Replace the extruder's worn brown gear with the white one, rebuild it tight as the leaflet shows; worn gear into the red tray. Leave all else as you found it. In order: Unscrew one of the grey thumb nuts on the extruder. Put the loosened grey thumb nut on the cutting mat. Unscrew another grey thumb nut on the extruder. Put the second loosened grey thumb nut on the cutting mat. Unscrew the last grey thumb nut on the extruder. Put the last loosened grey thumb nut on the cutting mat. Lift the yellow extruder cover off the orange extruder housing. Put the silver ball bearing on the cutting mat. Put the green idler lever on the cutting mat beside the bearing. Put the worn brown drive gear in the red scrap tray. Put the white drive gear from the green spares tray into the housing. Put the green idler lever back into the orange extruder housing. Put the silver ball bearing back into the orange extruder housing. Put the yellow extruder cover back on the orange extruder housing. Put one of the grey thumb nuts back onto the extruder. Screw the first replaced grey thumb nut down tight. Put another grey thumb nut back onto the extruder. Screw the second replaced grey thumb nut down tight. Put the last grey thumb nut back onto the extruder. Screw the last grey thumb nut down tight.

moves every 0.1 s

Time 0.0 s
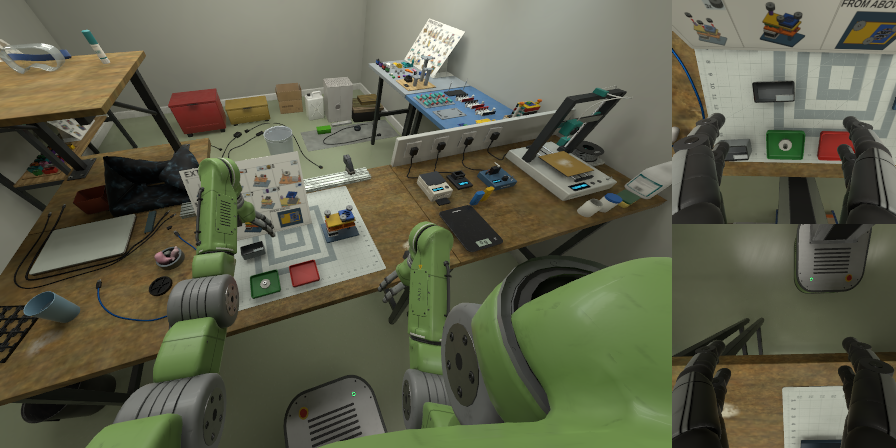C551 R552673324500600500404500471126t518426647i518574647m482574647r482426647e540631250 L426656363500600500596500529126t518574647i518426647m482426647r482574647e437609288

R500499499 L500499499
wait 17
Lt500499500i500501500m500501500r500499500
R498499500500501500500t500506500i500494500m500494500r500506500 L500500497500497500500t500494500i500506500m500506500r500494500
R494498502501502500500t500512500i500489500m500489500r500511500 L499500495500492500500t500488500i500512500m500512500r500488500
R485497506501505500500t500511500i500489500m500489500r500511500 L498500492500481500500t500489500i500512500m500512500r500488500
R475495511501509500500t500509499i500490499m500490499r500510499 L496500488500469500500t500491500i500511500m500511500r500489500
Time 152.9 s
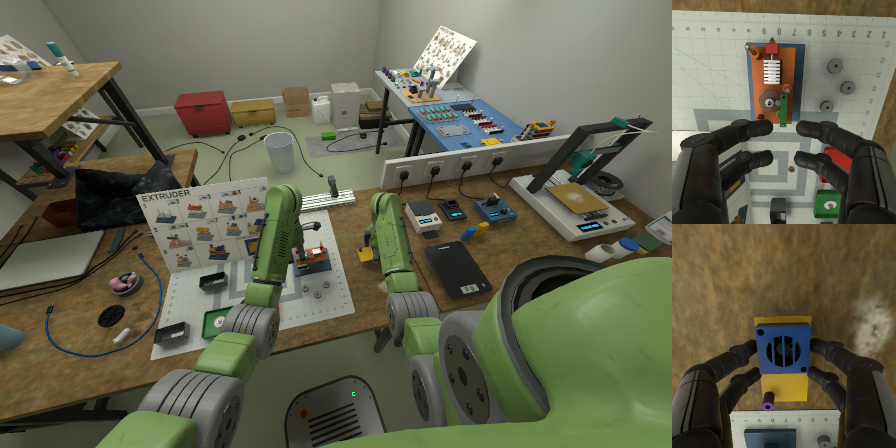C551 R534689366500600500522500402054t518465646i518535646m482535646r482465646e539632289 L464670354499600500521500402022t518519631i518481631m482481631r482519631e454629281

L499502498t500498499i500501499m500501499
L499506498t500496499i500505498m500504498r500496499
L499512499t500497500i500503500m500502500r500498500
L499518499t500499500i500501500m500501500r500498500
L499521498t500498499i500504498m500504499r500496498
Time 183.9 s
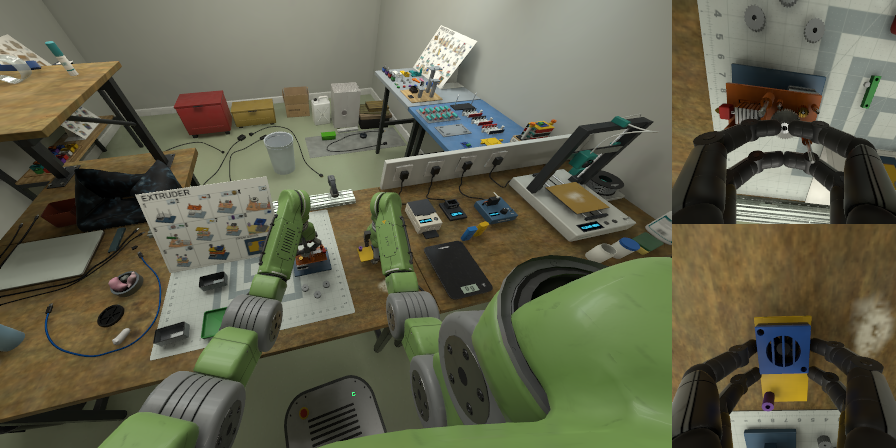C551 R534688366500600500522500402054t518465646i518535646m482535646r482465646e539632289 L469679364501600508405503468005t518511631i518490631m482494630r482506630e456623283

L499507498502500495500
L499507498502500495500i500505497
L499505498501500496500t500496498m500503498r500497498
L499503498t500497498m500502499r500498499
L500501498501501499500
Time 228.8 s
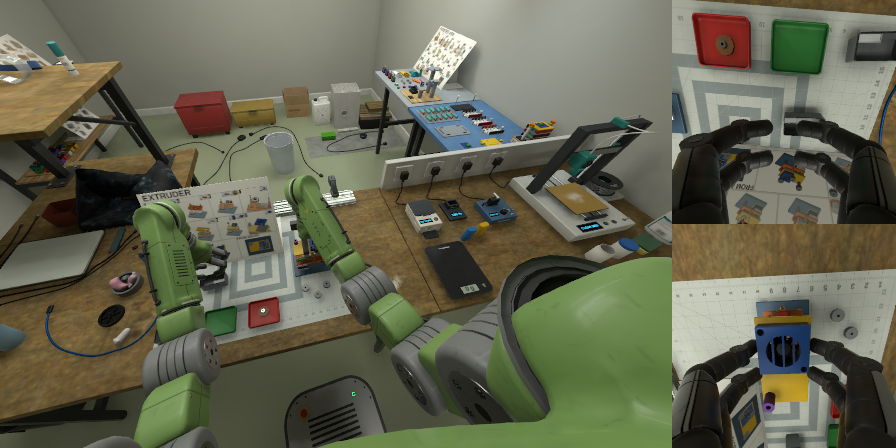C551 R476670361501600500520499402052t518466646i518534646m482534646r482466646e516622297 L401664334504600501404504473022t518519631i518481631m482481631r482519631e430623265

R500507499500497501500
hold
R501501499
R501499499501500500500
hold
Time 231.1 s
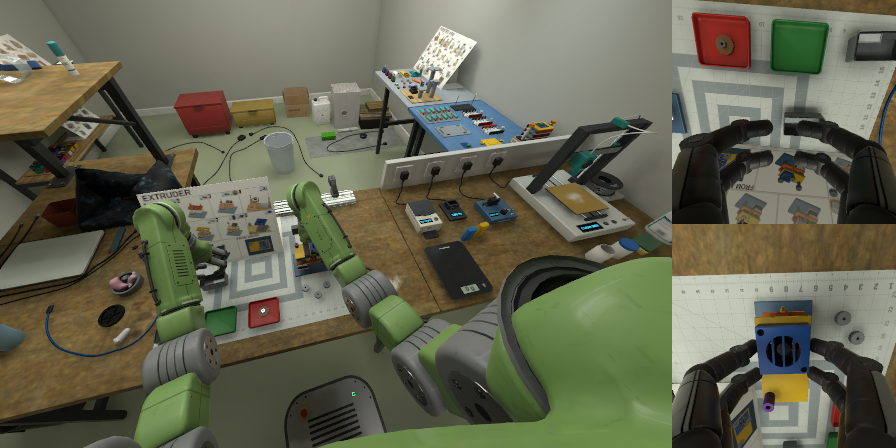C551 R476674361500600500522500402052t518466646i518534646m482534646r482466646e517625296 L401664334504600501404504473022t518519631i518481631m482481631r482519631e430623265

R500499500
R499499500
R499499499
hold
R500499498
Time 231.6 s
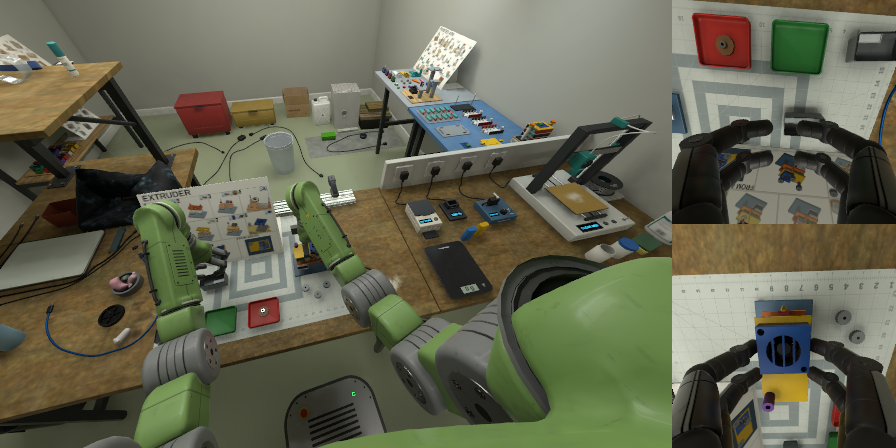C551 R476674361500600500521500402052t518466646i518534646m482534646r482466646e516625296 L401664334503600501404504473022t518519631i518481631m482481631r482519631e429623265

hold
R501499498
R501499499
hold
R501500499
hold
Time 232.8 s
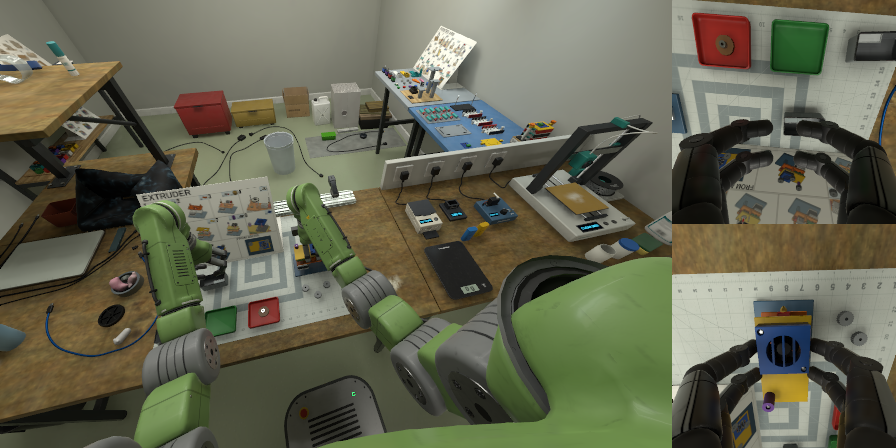C551 R476676361500600500522500402052t518466646i518534646m482534646r482466646e516625296 L401664334504600501404504473022t518519631i518481631m482481631r482519631e430623265

R501506499
R501504499
hold
R501500499
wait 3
Rt500514497i499478495m499478495r499522495
Rt500502502i499492501m499491501r499507501
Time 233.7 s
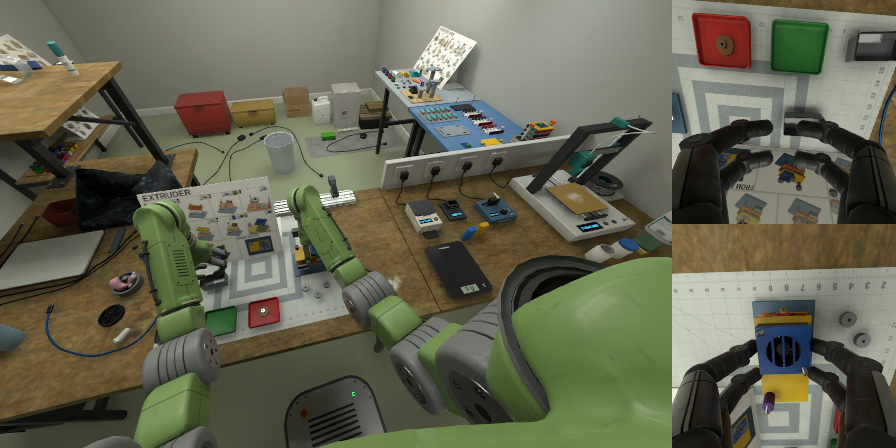C551 R476678361500600500522500402053t518466646i518534646m482535646r482466646e517626296 L401664334504600501404504473022t518519631i518481631m482481631r482519631e430623265

Rt500481505i500512505m500515505r500487505
Rt500466502i500532502m500534502r500467502
Rt500466498i500538498m500533499r500462498
Rt500478495m500523496r500473496
Rt500491497i500513497m500512497r500487497
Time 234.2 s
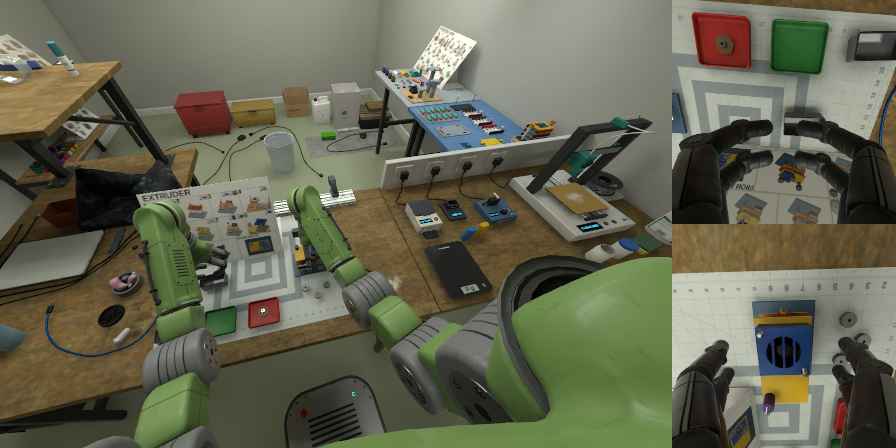C551 R476678361500600500522500402126t518428647i518571647m482569648r482429647e517626296 L401665334504600501404504473022t518519631i518481631m482481631r482519631e430623265

Rt500497499
hold
Rt500499500
hold
R500497499t500508500i500494500m500495500r500506500
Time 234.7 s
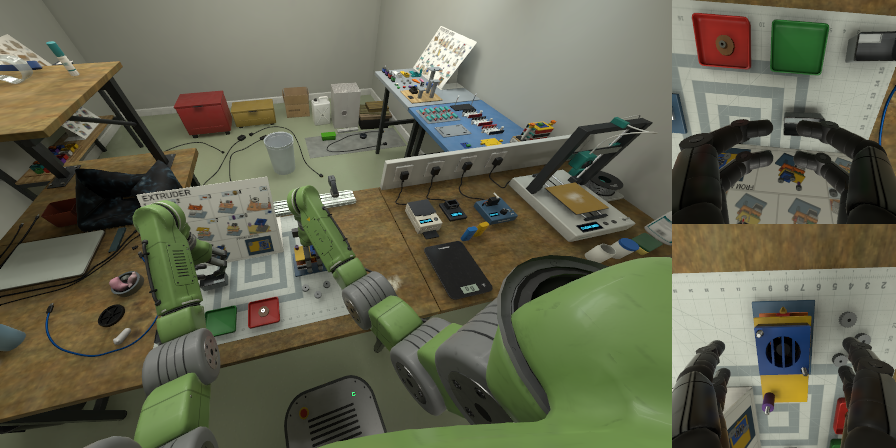C551 R476678361500600500522500402126t518426647i518574647m482574647r482426647e517626296 L401664334504600501404504473022t518519631i518481631m482481631r482519631e430623265

R500493499t500512500i500489500m500489500r500512500
R501485499t500511500i500489500m500489500
R502475499t500508499i500489499m500490499r500510499
R502471498500503500500t500506499i500489499m500490499r500510499
R502476496499508501500t500505500i500489500m500489500r500511500
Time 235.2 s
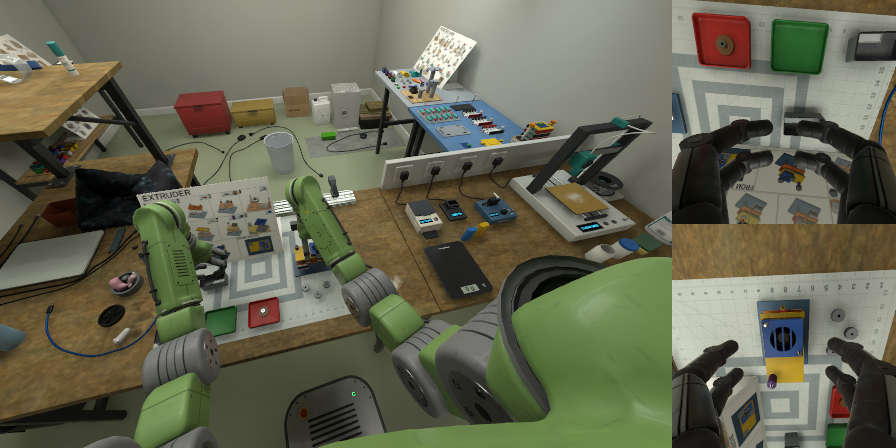C551 R476668361499600500519501402097t518442646i518555646m482556646r482444647e516623296 L401664334504600501404504473022t518519631i518481631m482481631r482519631e430623265

R504485492499517502500t500505500i500488500m500488500r500512500
R507493488500530504500t500507500i500487496m500487498r500512498
R511497483500542505500t500508500i500488493m500488494r500512494
R514498479501550506500t500508500i500488487m500487488r500513488
R516498477502553506500t500508498i500488487m500488486r500512486
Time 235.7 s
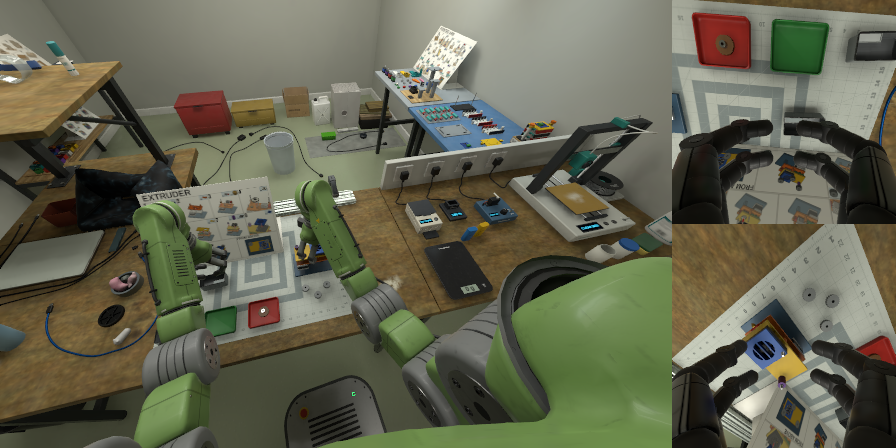C551 R481664353492600505453501412067t518453647i518535637m482536638r482464638e521628289 L401664334504600501404504473022t518519631i518481631m482481631r482519631e430623265

R517499475503554505500t500509494i500489491m500490490r500511490
R517499476504551504500t500509491i500490496m500490495r500510495
R515500478504545503500t500510488i500497500r500508499
R512504483503535502500t500511490i500496500r500505500
R508511489502523501500t500509493
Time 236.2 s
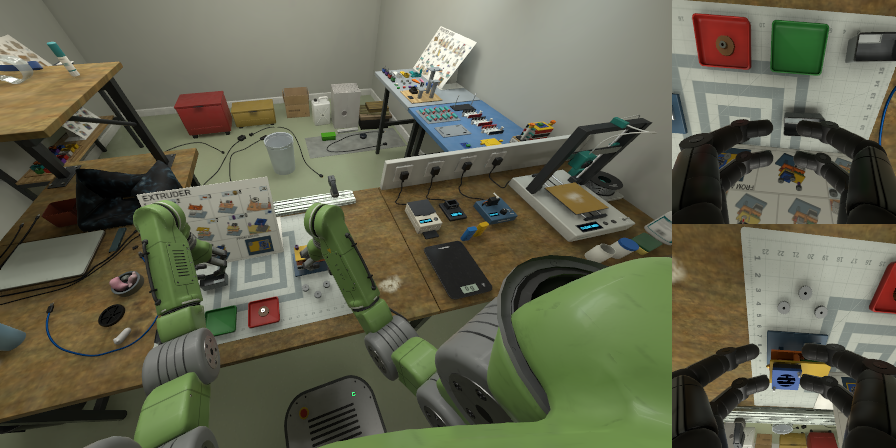C551 R488665344494598518404500472040t518470632i518525631m482524631r482476631e529639275 L401664334504600501404504473022t518519631i518481631m482481631r482519631e429623266

R504523494501512500500t500508497
R502535497t500496502i500498499m500498499r500502499
R501541499t500502498i500492497m500492497r500507497
R501541499t500501499i500499500m500499500r500501499
R501532499t500508497i500494498m500494498r500505498
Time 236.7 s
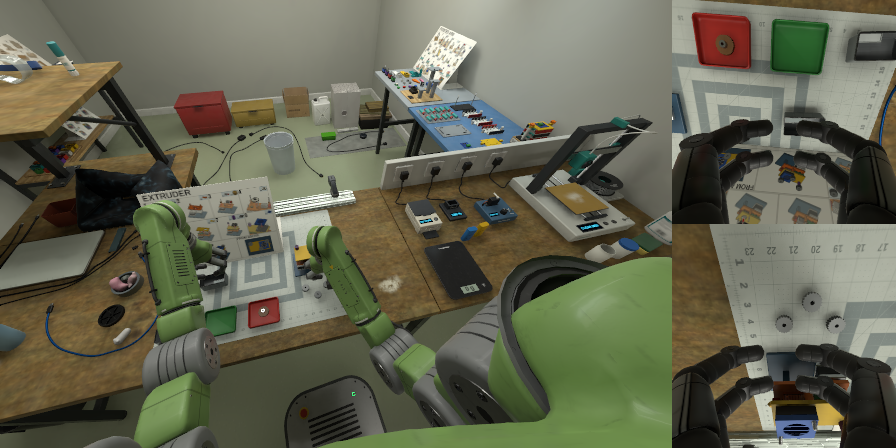C551 R489684342496598518402500478030t518474630i518520630m482520629r482480629e532645270 L401664334503600501404504473022t518519631i518481631m482481631r482519631e429623265

R501519498t500504501i500504502m500504502r500496502
R501508499t500502501i500503501r500497501
R501503499
hold
hold
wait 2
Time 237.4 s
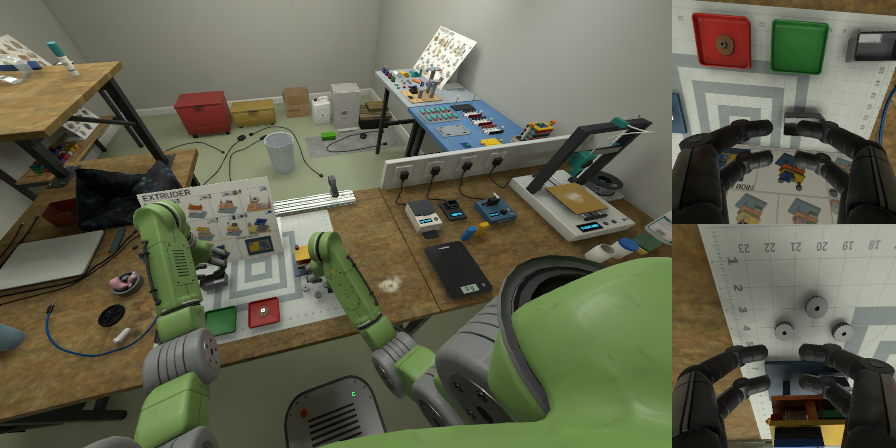C551 R489688343496598519402500478030t518477631i518523630m482523631r482477630e533646268 L401664334504600501404504473022t518519631i518481631m482481631r482519631e429623266

R500501499
R500504499
R500510499
R500515498
R501517498
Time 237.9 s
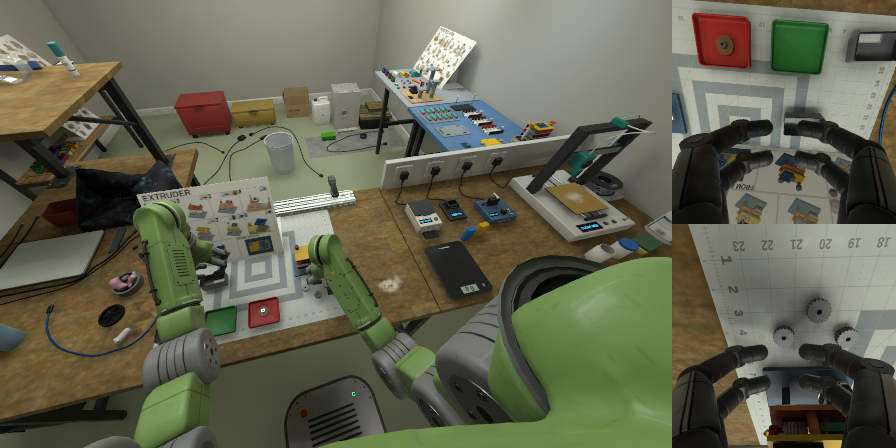C551 R488692342496598519402500478030t518477631i518523630m482523631r482477630e533647268 L401664334503600501404504473022t518519631i518481631m482481631r482519631e429623266

R500516498
R501512499
R500507499
hold
hold
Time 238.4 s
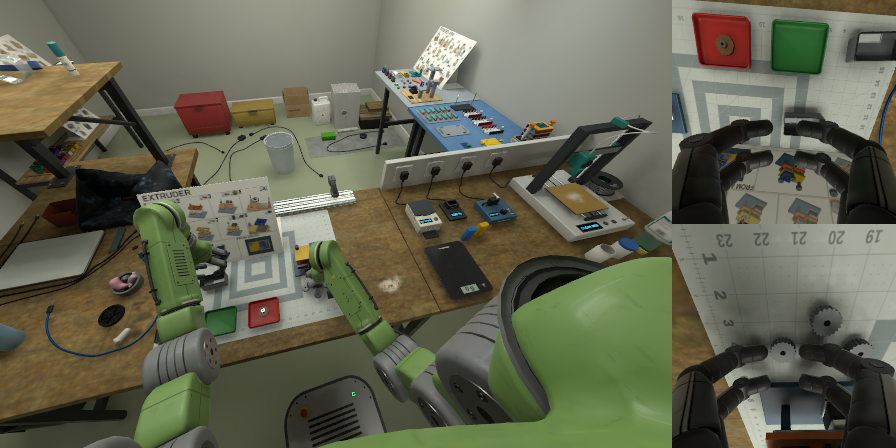C551 R488698342496598519402500478030t518477631i518523630m482523631r482477630e534647267 L401664334503600501404504473022t518519631i518481631m482481631r482519631e429623266

R501499499
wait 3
Rt500506500i500495500m500495500r500505500
hold
Ri500495500m500495500
Rt500498500i500499500m500495500r500505500
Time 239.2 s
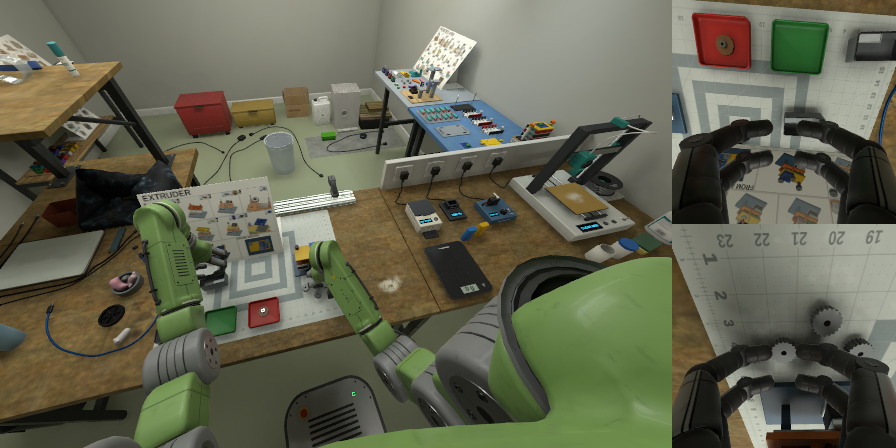C551 R488697342496598519402500478022t518482631i518519631m482519631r482482630e534647267 L401664334504600501404504473022t518519631i518481631m482481631r482519631e429623266

Rm500495500
Rm500495500r500505501
Ri500501500m500495500r500505501
Rm500495500r500505500
Rm500495500r500506500
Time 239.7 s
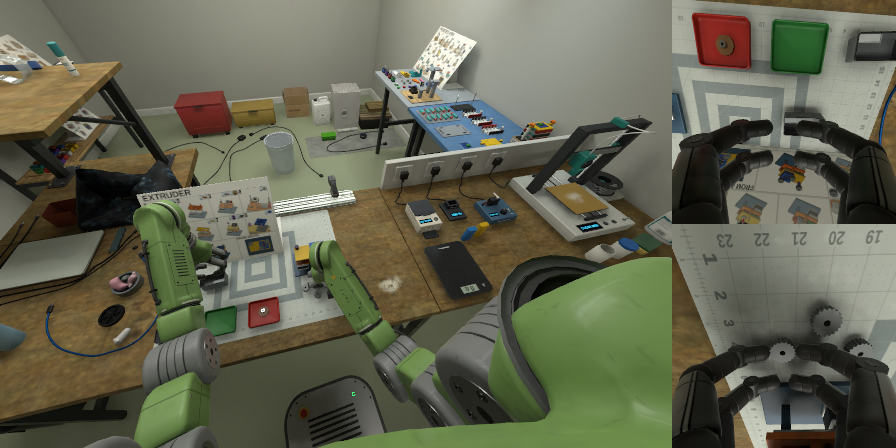C551 R488697342496598519402500478024t518479631i518519631m482512631r482488631e534647267 L401664334504600501404504473022t518519631i518481631m482481631r482519631e429623266

Rm500495500r500506500
Rm500495500r500505500
Rt500504499i500498499m500498499r500502499
Rt500507498i500493497m500495496r500505496
Rt500507500i500495500m500497499r500503499
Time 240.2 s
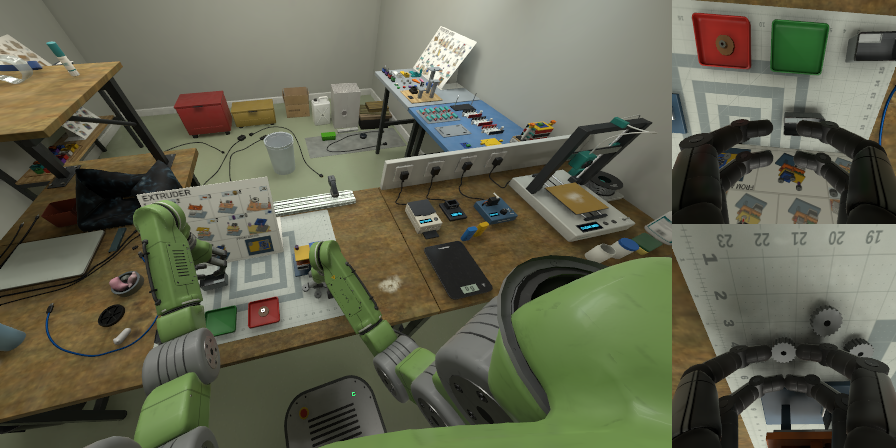C551 R488697342496598519402500478021t518482630i518519630m482507630r482494631e534647267 L401664334504600501404504473022t518519631i518481631m482481631r482519631e429623266

Rt500502500i500498500m500497499r500503499
Rt500504498i500494497m500494497r500506497
R501497499t500506496i500489494m500490494r500510494
R501494499t500507496r500511493
R500492499t500508496i500488495m500489494r500511494
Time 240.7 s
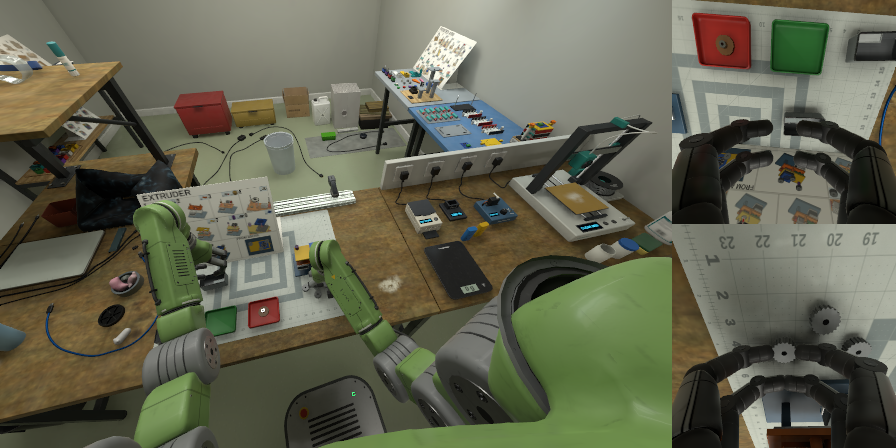C551 R488696342496598519402500478019t518484631i518518630m482506630r482495630e534647267 L401664334504600501404504473022t518519631i518481631m482481631r482519631e429623266

R500493499
R501495500
R501498500
hold
hold
hold
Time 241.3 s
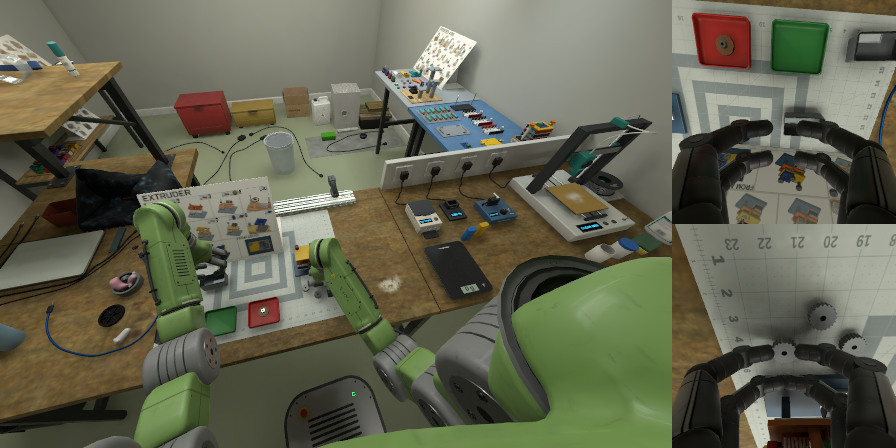C551 R488695342496598519402500478018t518484631i518518630m482506630r482495631e533647267 L401664334504600501404504473022t518519631i518481631m482481631r482519631e429623266

R500496499
R500491499
R501480499
R501468499
R501456499
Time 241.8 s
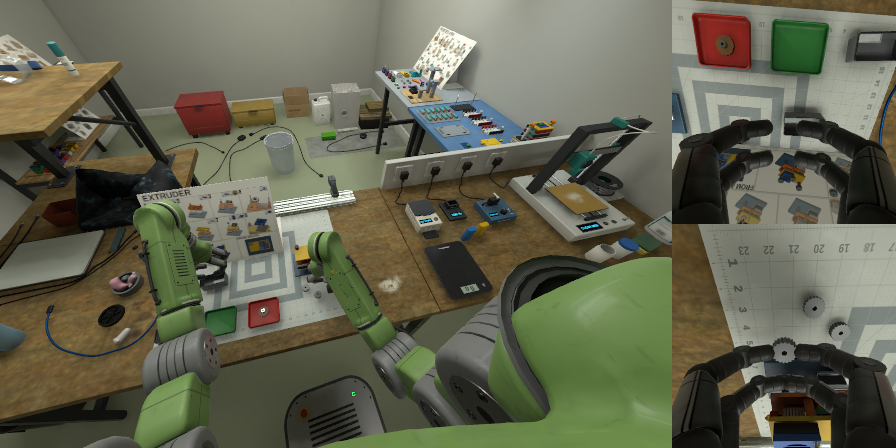C551 R488684342496598519402500478018t518484631i518518630m482506630r482495631e533646268 L401664334504600501404504473022t518519631i518481631m482481631r482519631e429623266

R501449499
R500450500499500500500
R500458500499498500500
R499472502499492499500
R498485504500484499500
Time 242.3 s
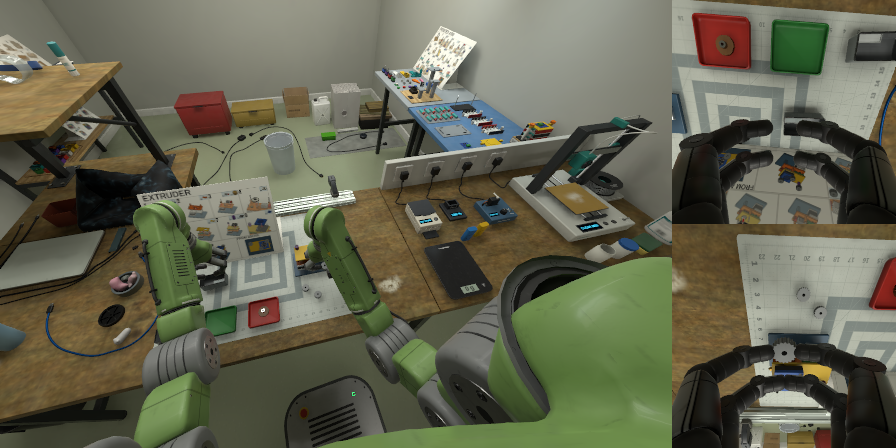C551 R488664343494598518405500470018t518484631i518518630m482506630r482495631e529640274 L401664334504600501404504473022t518519631i518481631m482481631r482519631e429623266

R496495507500471500500
R494500509499459500500
R492501510500451500500
R493502510500447500500
R494502509500446500500
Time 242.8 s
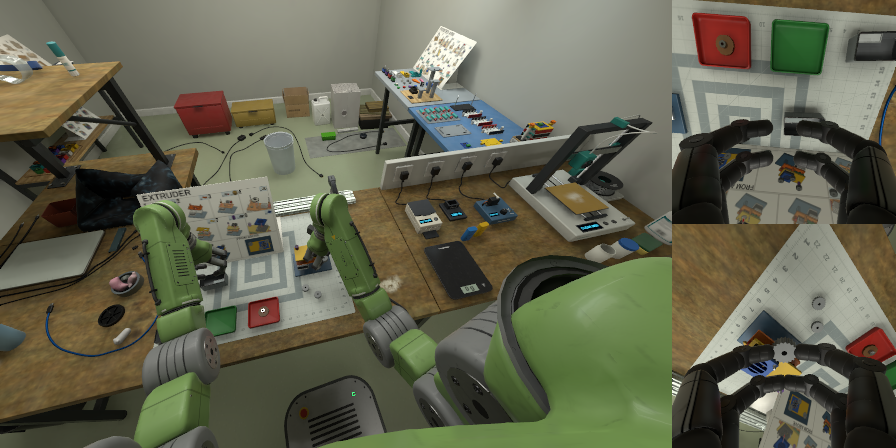C551 R484664348484598508456499410018t518484631i518518630m482506630r482495631e528636280 L401664334503600501404504473022t518519631i518481631m482481631r482519631e429623265

R495502508500445501500
R497502508501445501500
R498501508501445501500
R500501508500445500500
R501502508500445500500
